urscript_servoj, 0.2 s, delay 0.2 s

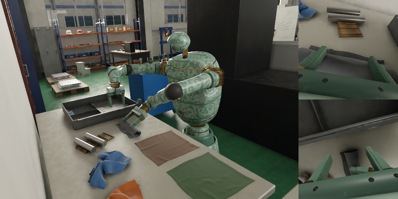R joints 106 32 -86 86 -128 118 105, 578 -168 126, 0 0 -100, -100 0 0, 80. L joints 103 6 -118 105 53 -106 -28, 585 -5 46, 90 0 -44, 0 -100 -1, 100. Torso joints 214. Base. Camera 1020 1025 570, -48 -82 -32, -85 52 -7
servoj([1.8543, 0.5600, -1.4942, 1.5044, -2.2404, 2.0566, 1.8243]) # right
rq_move(69) # right
servoj([1.7947, 0.1088, -2.0579, 1.8302, 0.9255, -1.8516, -0.4921]) # left
rq_move(23) # left
set_torso([0.214])
set_base([0.000, 0.000, 0.0000])

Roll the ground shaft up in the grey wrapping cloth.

servoj([1.8542, 0.5590, -1.4945, 1.5017, -2.2402, 2.0563, 1.8227]) # right
servoj([1.7857, 0.1027, -2.0718, 1.7534, 0.8766, -1.7539, -0.5442]) # left
rq_move(24) # left
set_base([0.000, 0.000, 0.0001])
